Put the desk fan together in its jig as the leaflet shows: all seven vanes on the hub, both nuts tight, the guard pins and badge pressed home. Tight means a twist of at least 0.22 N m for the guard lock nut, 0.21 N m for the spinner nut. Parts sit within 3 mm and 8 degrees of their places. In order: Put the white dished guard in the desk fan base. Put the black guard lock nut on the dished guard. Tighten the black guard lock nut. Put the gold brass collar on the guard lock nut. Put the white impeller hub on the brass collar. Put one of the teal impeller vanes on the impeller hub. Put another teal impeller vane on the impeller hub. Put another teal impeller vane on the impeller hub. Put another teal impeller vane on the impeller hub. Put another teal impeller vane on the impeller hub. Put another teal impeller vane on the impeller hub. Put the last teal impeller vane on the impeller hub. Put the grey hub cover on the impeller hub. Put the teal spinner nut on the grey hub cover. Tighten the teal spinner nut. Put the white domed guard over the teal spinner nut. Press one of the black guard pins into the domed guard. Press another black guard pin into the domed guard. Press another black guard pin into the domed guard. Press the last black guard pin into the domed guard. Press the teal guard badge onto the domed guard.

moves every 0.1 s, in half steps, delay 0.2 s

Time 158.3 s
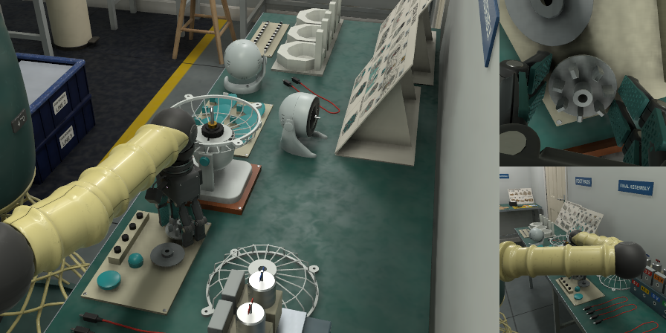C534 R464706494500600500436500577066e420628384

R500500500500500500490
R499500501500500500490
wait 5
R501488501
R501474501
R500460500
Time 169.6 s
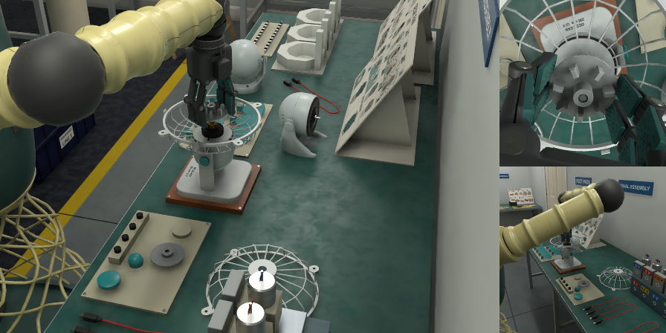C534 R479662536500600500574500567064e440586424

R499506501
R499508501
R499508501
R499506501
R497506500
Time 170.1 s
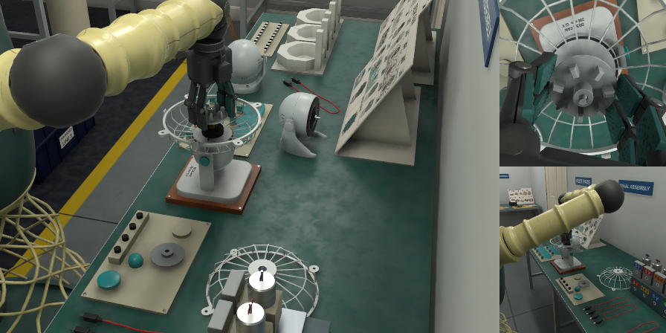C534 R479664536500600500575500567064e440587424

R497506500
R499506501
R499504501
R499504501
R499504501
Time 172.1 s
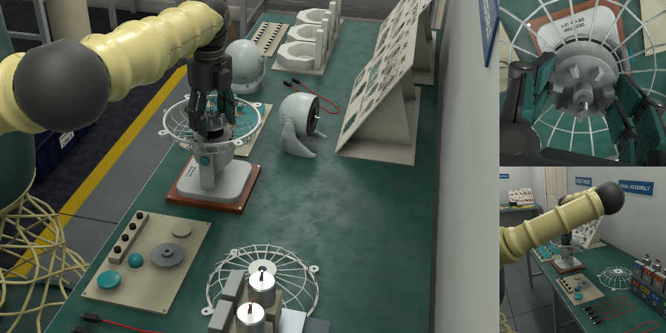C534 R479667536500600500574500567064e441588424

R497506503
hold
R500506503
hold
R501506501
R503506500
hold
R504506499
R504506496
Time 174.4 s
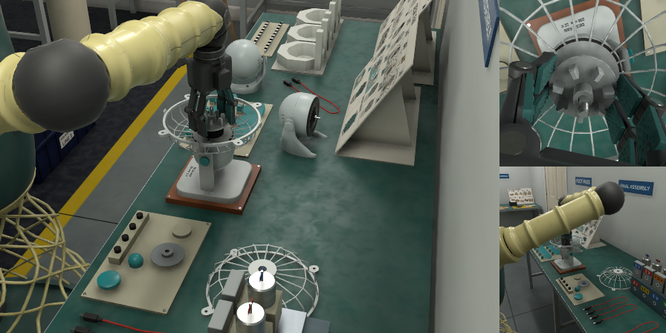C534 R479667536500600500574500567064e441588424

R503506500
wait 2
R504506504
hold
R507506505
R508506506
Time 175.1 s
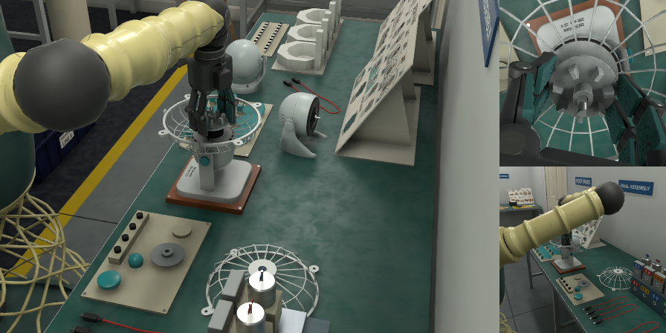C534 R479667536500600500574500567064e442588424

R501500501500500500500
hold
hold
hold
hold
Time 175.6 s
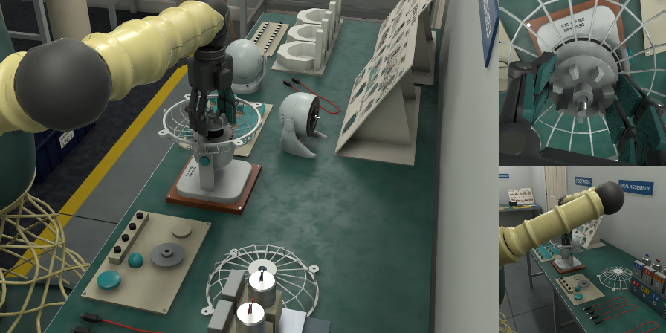C534 R479667536500600500574500567064e441588424

R501500501
R500500503500502500500
R501500501500516500500
R500500500500530500500
R501500501500536500500
R501500501500534500500
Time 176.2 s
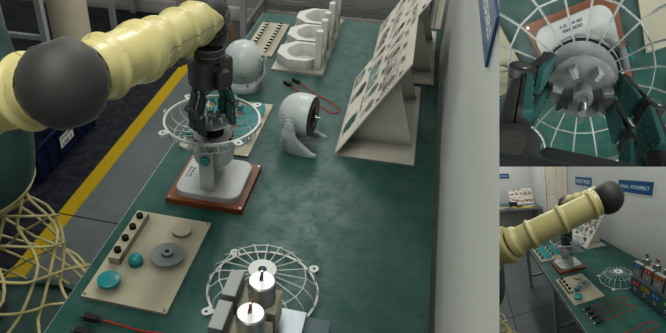C534 R479667536500600500582500558064e441587425

R501500501500522500500
hold
hold
R500500500
hold
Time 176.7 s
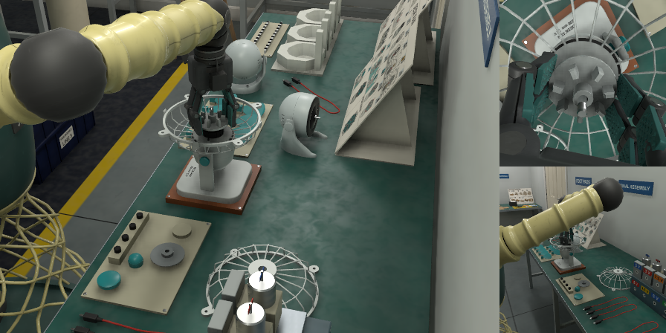C534 R479667536500600500590500543064e440585425

hold
hold
R500500500500500500514
hold
hold
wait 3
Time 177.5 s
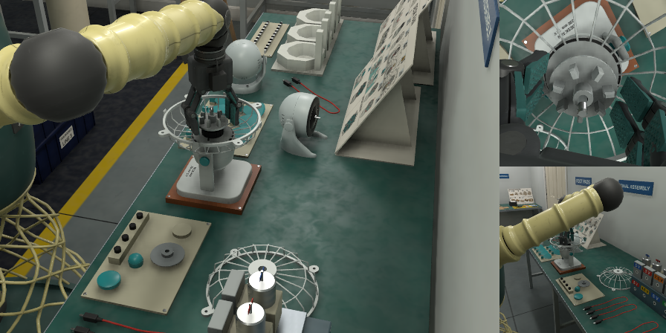C534 R479667536500600500590500543079e440585425

R501484501
R501468501
R500452506
R500442508500502500497
R497446514500510500500
R495458518499518501495
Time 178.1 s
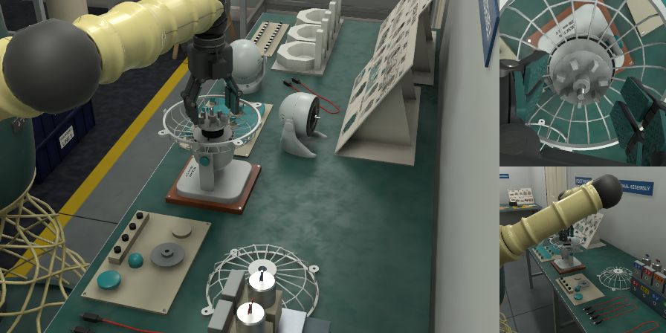C534 R479658537500600501590500543077e438581426

R492478524499526501500
R489492529500534500496
R487500531500536500500
R489502529500536500495
R489502529500536500500
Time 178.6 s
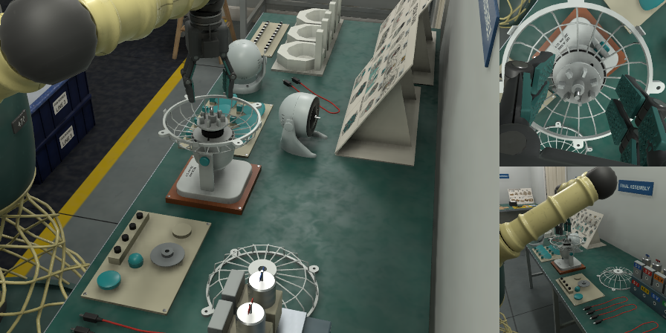C534 R477652543499600500598501521068e438575430

R486500529500534500496
R486500529500534500500
R487502531500536500495
R490502531500536500500
R489502529500534500496
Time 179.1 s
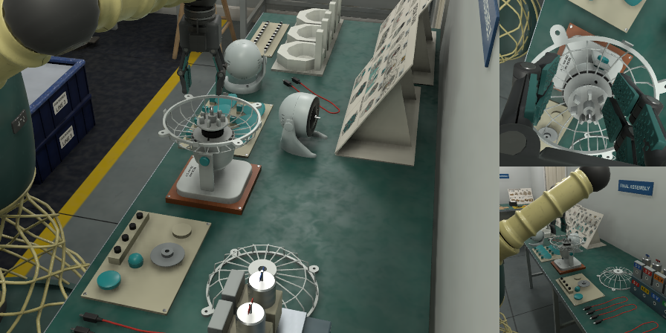C534 R473652552499600500599501483055e438567441

R487500528501534499500
R486498529501536499495
R486500532500536500500
R487502531500536500496
R487506531500536500500
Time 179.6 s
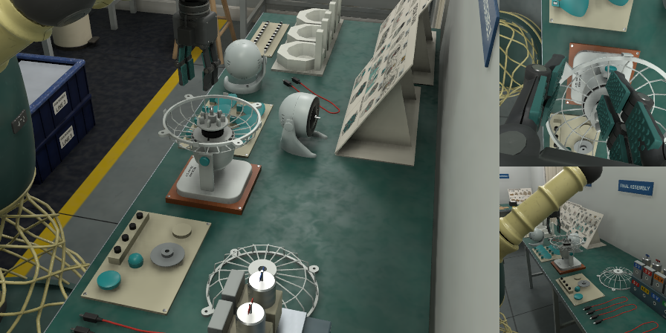C534 R470653560500600500587500451046e436561450

R483508532500534500497
R480512532500534500500
R480514532500536500497
R479516533500536500500
R477514534500534500496
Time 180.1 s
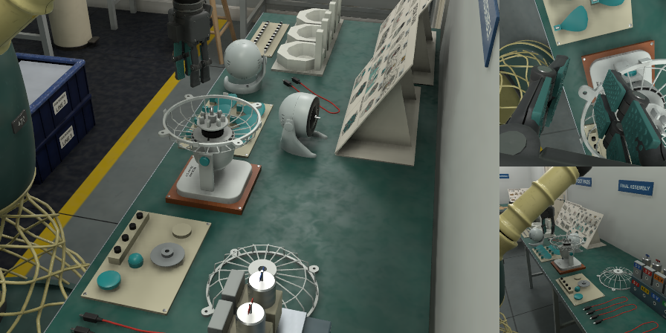C534 R466655568500600500568500427038e435556458

R479514533500534500500
R480516532500536500497
R482518530500536500500
R480518532500536500497
R479518533501536499500
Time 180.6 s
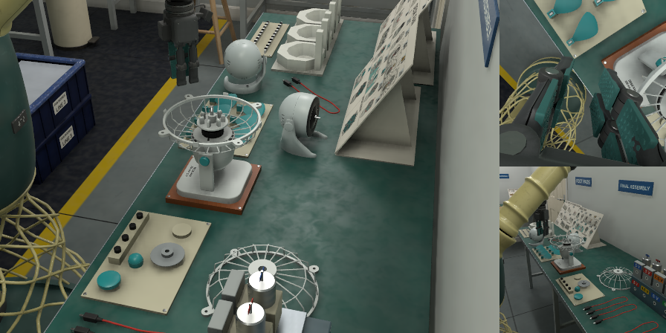C534 R460660578499600500536500407030e433550473

R480518532501534499497
R483524529500534500500
R486534526500536500500
R492550515500536500500
R498564504500534500500
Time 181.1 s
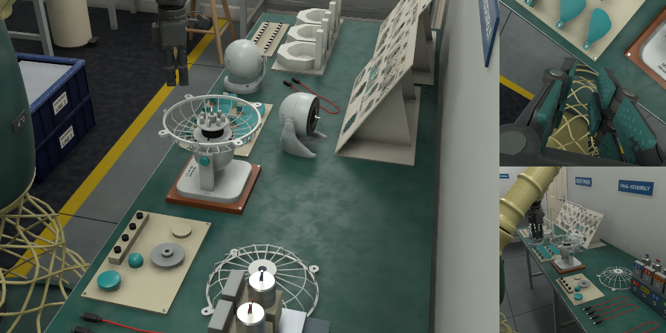C534 R455666585500600500506500400025e430547484

R503576500500532500500
R503580500501528499503
R500574500501518499500
R497564500500510500497
R496552498
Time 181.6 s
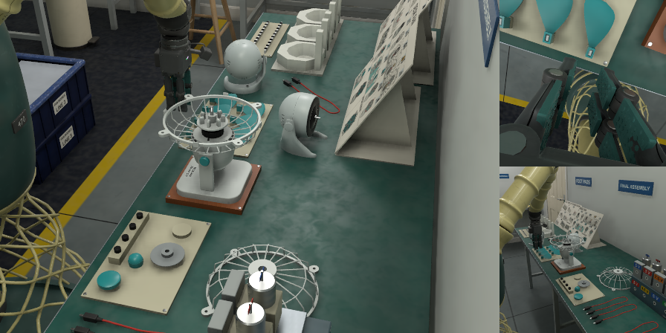C534 R455687587500600500476500403028e432550499

R497540500
R500520500
R500504500
hold
hold
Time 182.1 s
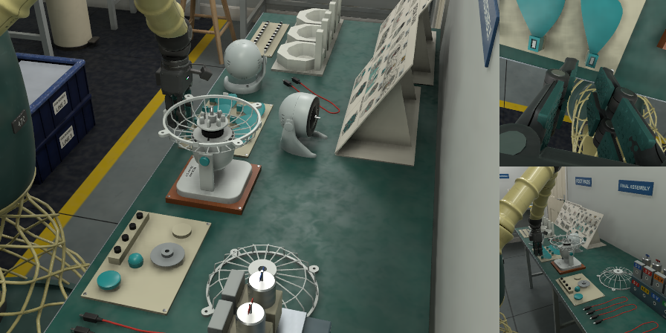C534 R455696587500600500474500404022e434554503

R500500500
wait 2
R499502499
R497506497
R499510496e498500507
R502512496
R501514499
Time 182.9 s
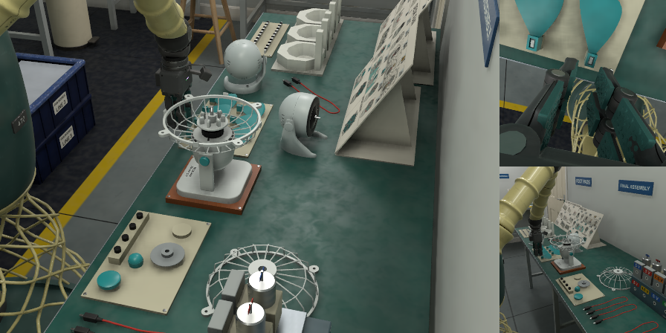C534 R454697586500600500474500403022e434554503

R501516499
R501514499
R500510500
hold
R500502500
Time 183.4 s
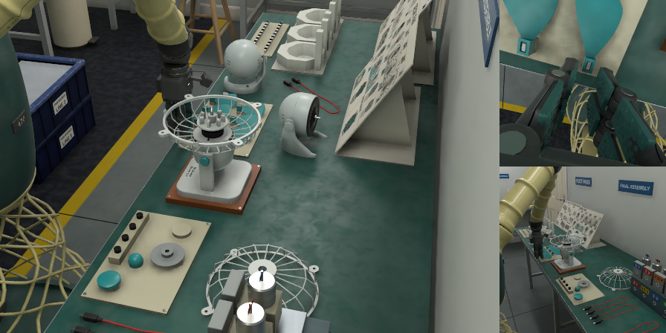C534 R455701586500600500474500403022e435556506

hold
hold
hold
R499498501500500500491
R500498503
hold
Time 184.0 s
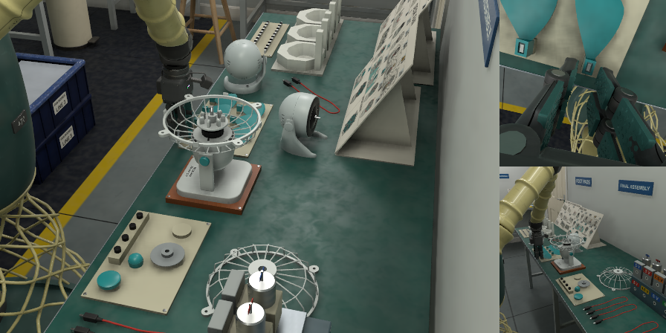C534 R455701586500600500474500403022e435556506

hold
R500500500500500500495
hold
R499500501500500500495
R499500501500500500495
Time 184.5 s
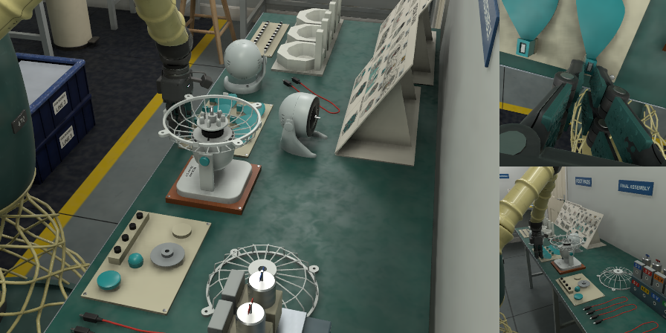C534 R455701586500600500474500404010e435556506

R500500500500500500495
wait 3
R499498501
R501496501
R501492501
R499490501
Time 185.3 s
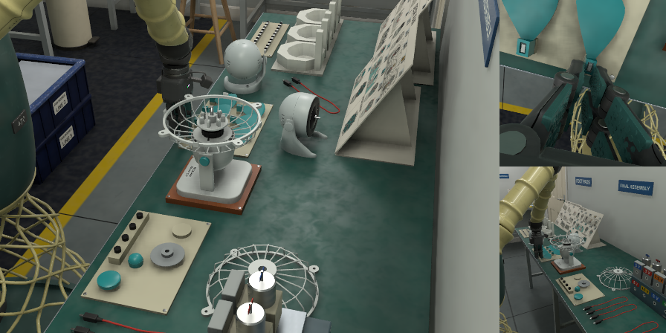C534 R455701586500600499474499404010e435556506

R499490501501500499500
R500490500
R500488500
R500488500
R500488500
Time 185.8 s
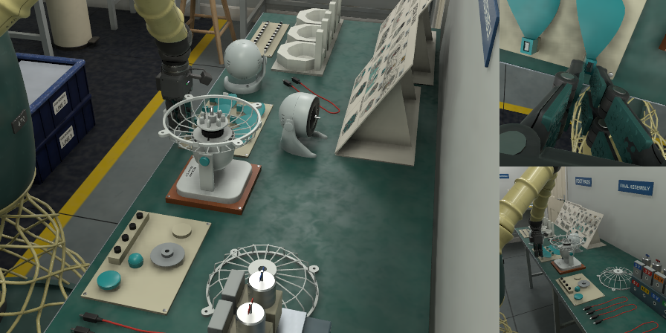C534 R455698586500600500474500404010e434554504

R500488500
R501488501
R501490501
R500492500
hold
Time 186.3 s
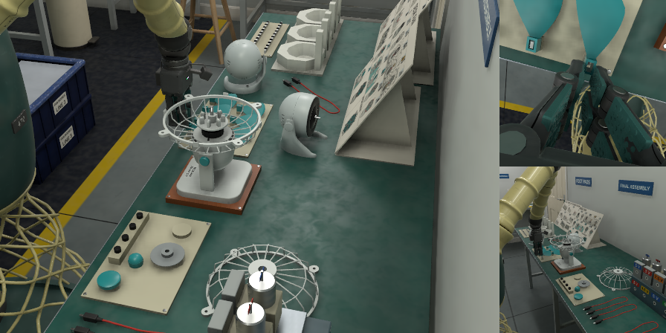C534 R455695586500600500474500404010e434553503

hold
hold
R500488500
R500474500
R500460500
R499452501
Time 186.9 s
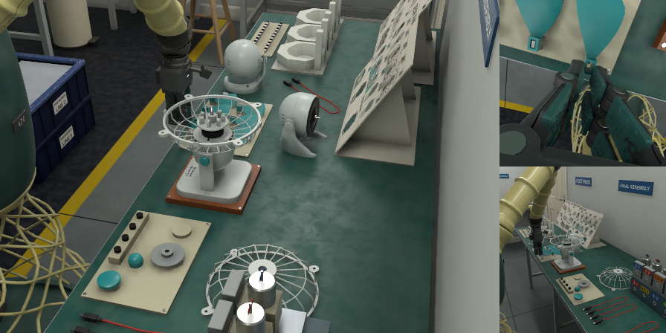C534 R455693586500600500474500404010e433552501

R501438501
R504426502e479472471
R503416500e473468468
R500410497e472470463
R503408492e475474458
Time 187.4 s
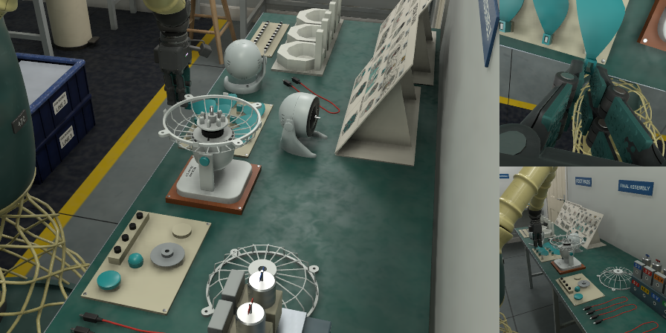C534 R455678586500600500474500404010e429546495

R512416481499498501500e481478452
R523436460499494501500e487488441
R531456439501490501500e495498429
R535466422501488501500e498502418
R538472414499488501500e497506416
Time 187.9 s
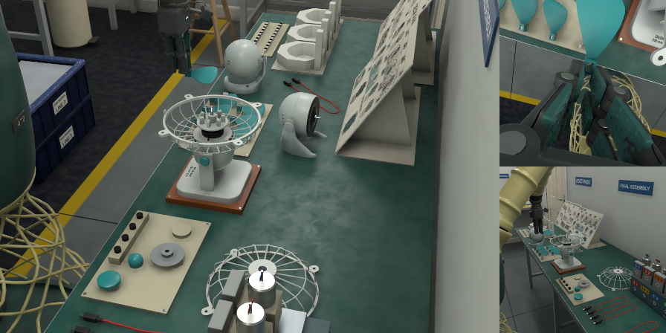C534 R459655580500600500477500403010e422540478

R539478413497488500500
R539484413499488499500
R541492414499490499500
R542502416500490500500
R540508425499490501500
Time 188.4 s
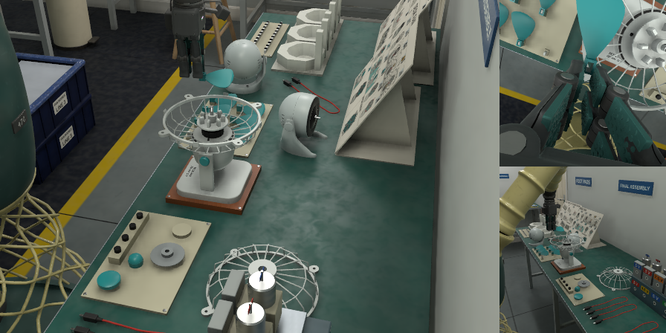C534 R469648556500600501488501401010e421543455

R536510435497492500500
R526510449499494499500
R516514464
R507520480500498500500
R499524496
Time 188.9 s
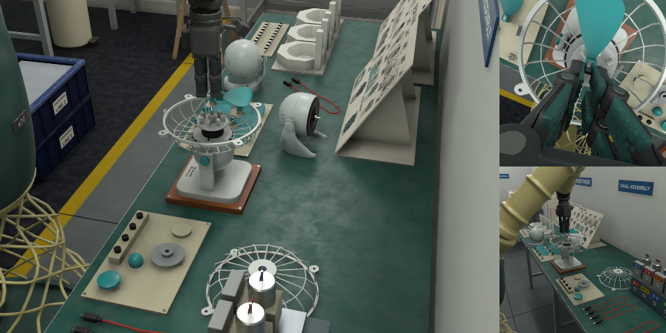C534 R479650538500600500495500400010e421548441

R499516501
R499504501499500499500
hold
hold
hold
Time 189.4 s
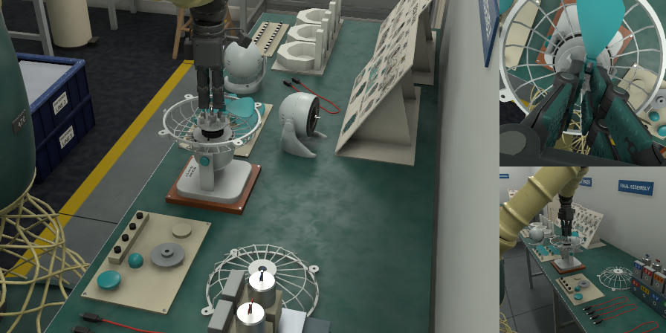C534 R479654536500600500496500400010e422549441

R501502501
R500504503
R499506501
R500508500
R500508500
R500508500
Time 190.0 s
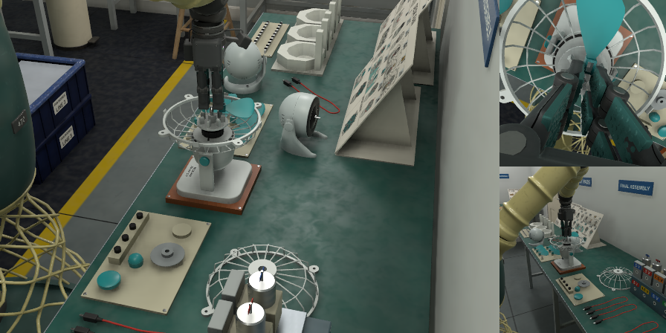C534 R479655536500600500496500400010e423549442

hold
R500502500
hold
hold
hold
hold
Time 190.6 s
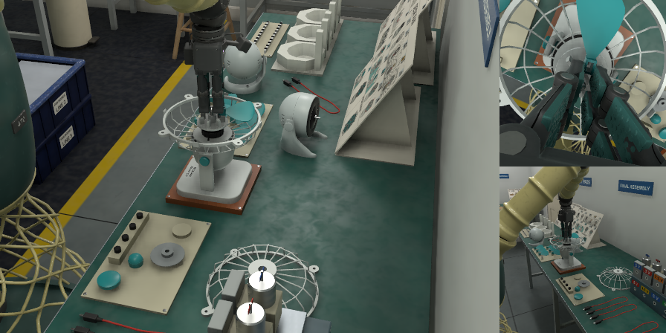C534 R479657536500600500496500400010e423550442

hold
R501502501
R501504501
hold
R497502500
R497502500
R500504500
R503506500
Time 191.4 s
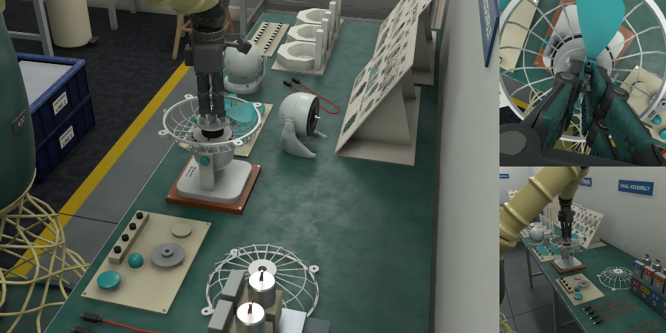C534 R479658536500600500496500400010e424550442

R501506499
R500504500
R500504500
R501504501
R500504500
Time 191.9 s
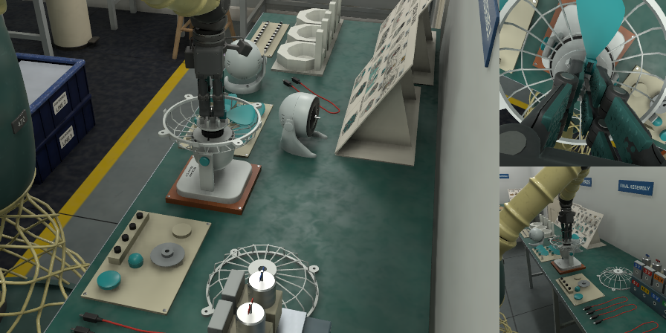C534 R479659536500600500496500400010e424551442

R499502501
hold
hold
R500500500
hold
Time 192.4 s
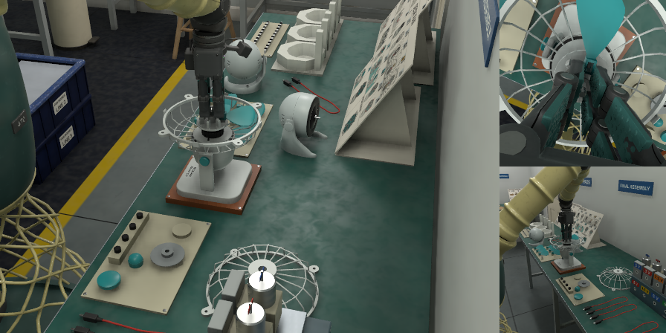C534 R479660536500600500496500400010e424551442

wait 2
R501500501500474500500
R500500503500450500500
R499500501500444500500
R499500501500442500500
R499500501500442500500
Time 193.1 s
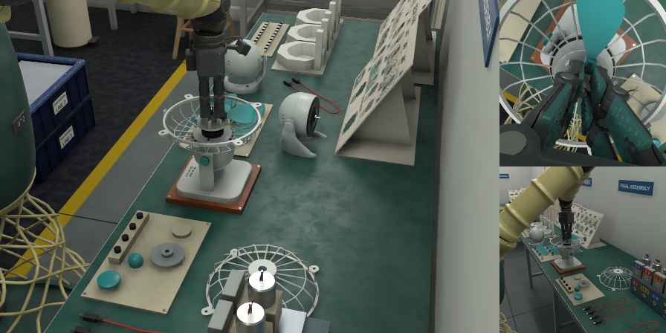C534 R479660536500600500520500402010e427555439

R501500501500442500500
R500500500500442500500
R500500500501446501500
R500500500500468500500
R501500501500490500500
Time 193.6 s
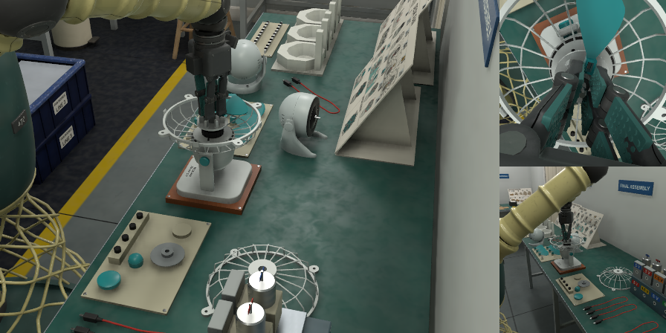C534 R479660537500600500565500424010e430562434

hold
hold
hold
R500500500500500500514
R499500501500500500511
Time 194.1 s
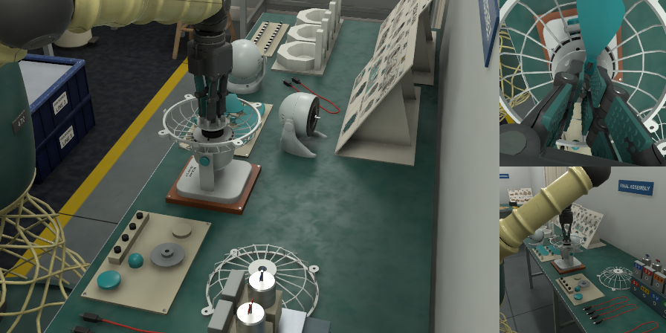C534 R479660537500600500576500434010e431564433

hold
R500500500
hold
hold
hold
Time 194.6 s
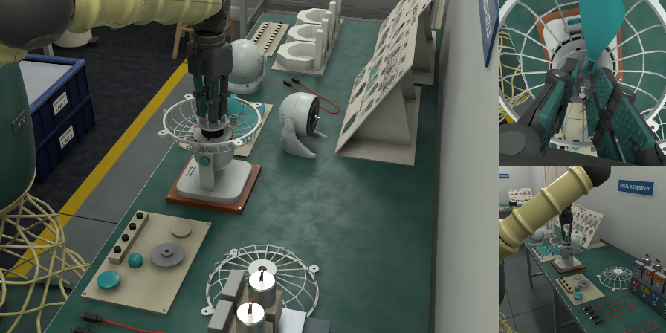C534 R479660537499600500576500434021e431564433

hold
R500496500
R499490501500500500497
R499488501
R499490501
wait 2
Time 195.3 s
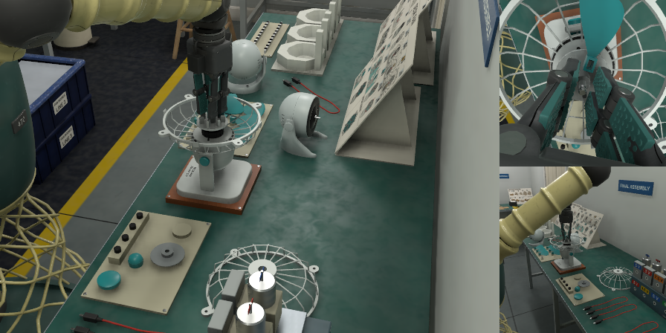C534 R479658537500600500576500434018e431563433

R500500500500500500492
hold
hold
hold
hold
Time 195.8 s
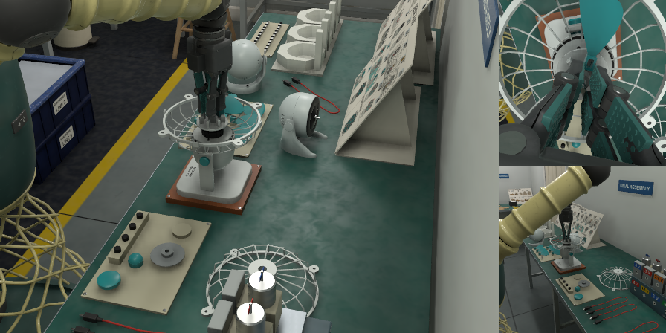C534 R479658537500600500576501434010e431563433

hold
R500500500500500500503
R500500500500500500503
R499500501500500500495
hold
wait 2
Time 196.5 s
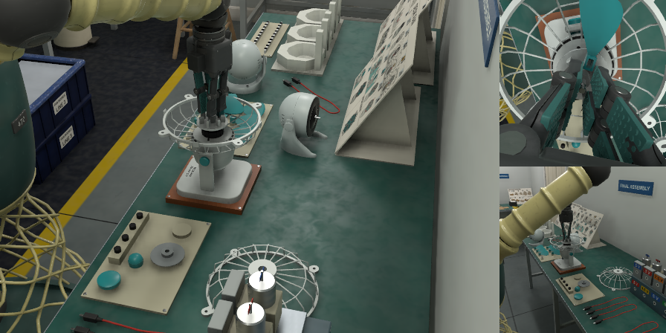C534 R479658537499600500576501434013e431563433

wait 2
R500500500
R500504500
R500506500
R500508500
R500506500
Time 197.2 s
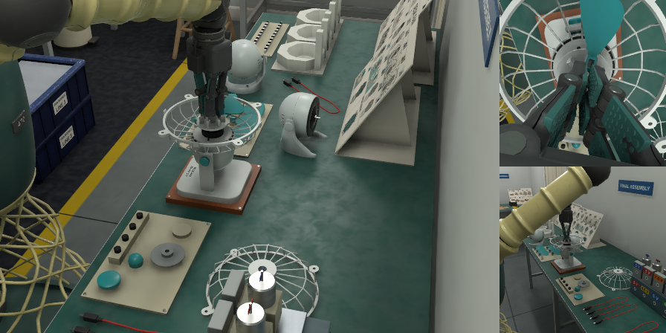C534 R479658537499600500576501434004e431563433

R500506500
R500504500
R500504500
hold
R500502500
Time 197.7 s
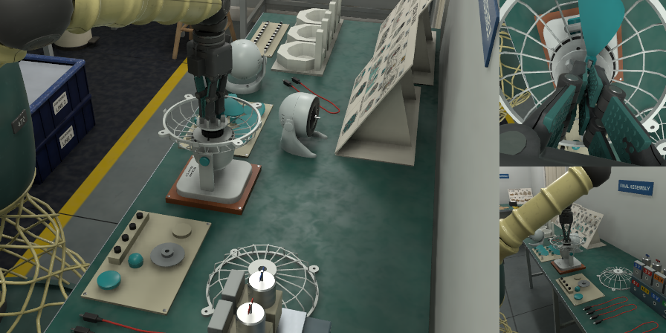C534 R479660536499600500576501434004e431564433

R500504500
hold
R500506500
R500508500
R500500500
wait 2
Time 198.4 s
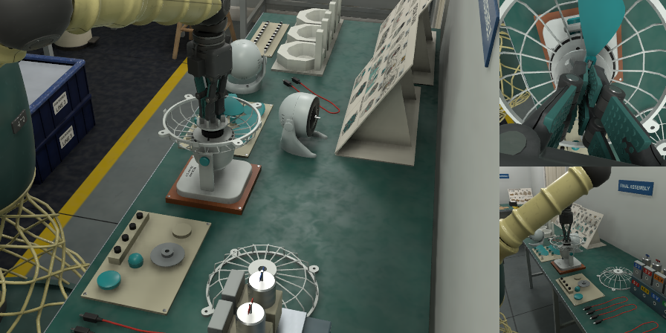C534 R479660536500600500576500434003e431564433

hold
hold
hold
R499488501500500500505
R500472503500500500507
R498460504500502500500
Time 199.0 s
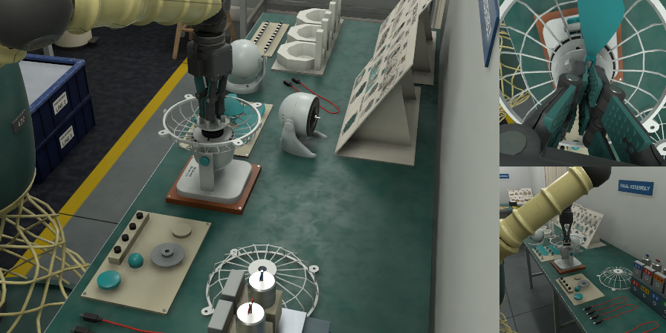C534 R479660536499600500576501434004e431564433

R495456510500506500500
R489466526500516500500
R484482545499526499503
R479498557500532500500
R476504563500534500500
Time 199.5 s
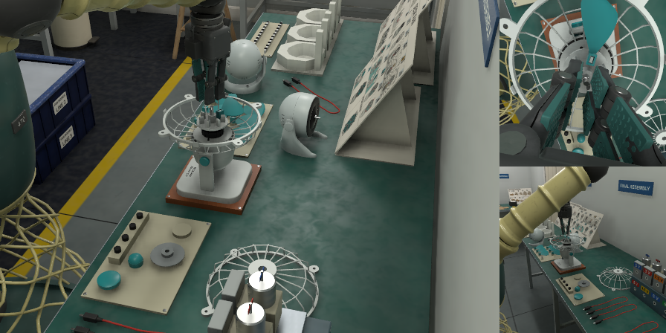C534 R478650540500600500569500428015e429558437

R476506563500536500500
R476504565500538500503
R476504565500538500500
R476504565500536500500
R473506565500536500500
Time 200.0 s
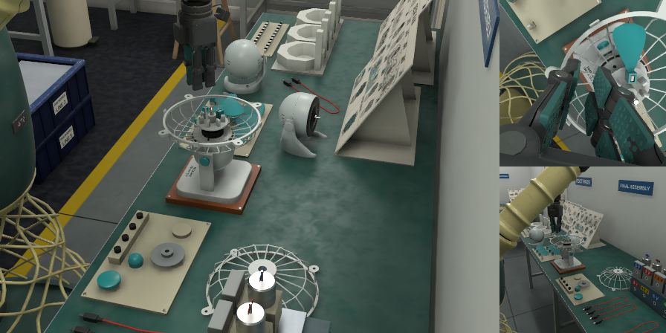C534 R471651558500600500541500409019e429550456

R471506567501538499503
R470510565501536499500
R475514561500534500500
R482534560500530500500
R486552562503526500500
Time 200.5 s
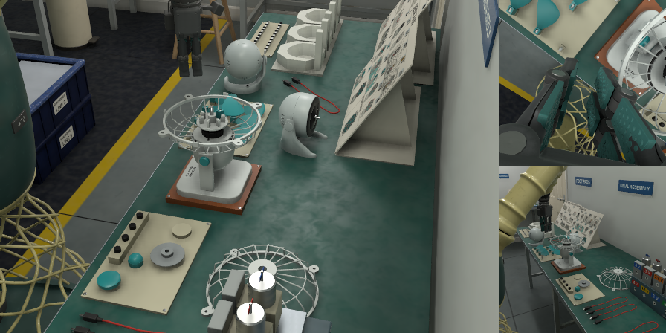C534 R464654576500600499507499400022e427544476

R486564564503524500500
R486568564500522500500
R487570563500520500500
R487572557501518499500e528540564
R491578543501514499500e533548548
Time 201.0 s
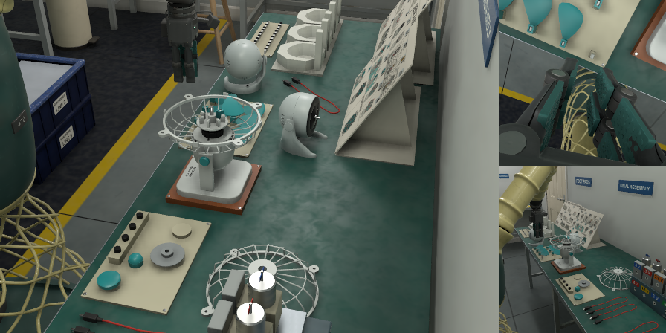C534 R460669593500600499483499402022e430548499

R496582525501508499500e529546544
R497576511e537550517
R497564503e537548502
R502550496
R501534499
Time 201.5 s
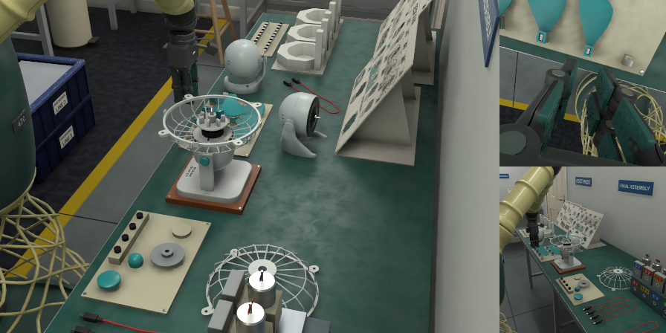C534 R458688602500600499474499404022e438559507

R499516501
hold
hold
hold
hold
